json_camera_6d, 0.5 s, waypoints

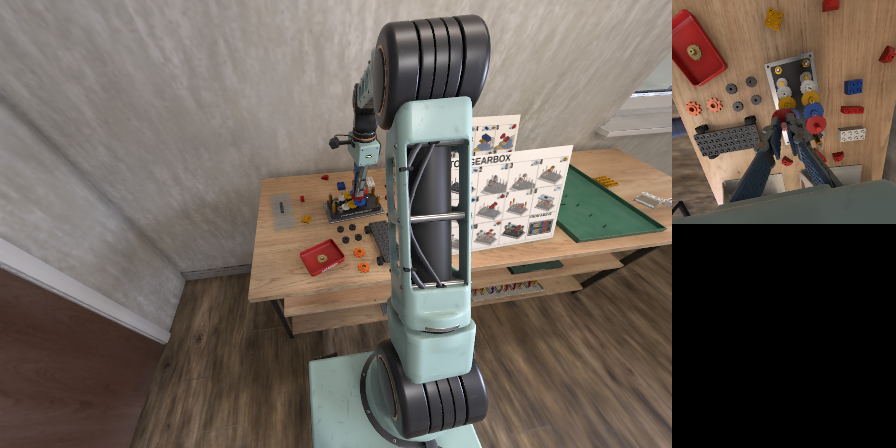R 75 -116 752, -1 67 74, -28 -71 64, 11. Base. Head -8 48. Camera 605, 0 -67 -74
{"arm": {"position": [0.075, -0.116, 0.752], "rotation": [-0.959, 0.206, -0.195, -0.284, -0.715, 0.639], "gripper": 0.011}, "base": [0.000, 0.000, 0.000], "head": [-0.138, 0.836]}

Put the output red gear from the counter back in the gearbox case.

{"arm": {"position": [0.110, -0.129, 0.768], "rotation": [-0.959, 0.211, -0.189, -0.283, -0.714, 0.641], "gripper": 0.000}, "base": [0.000, 0.000, 0.000], "head": [-0.136, 0.834]}
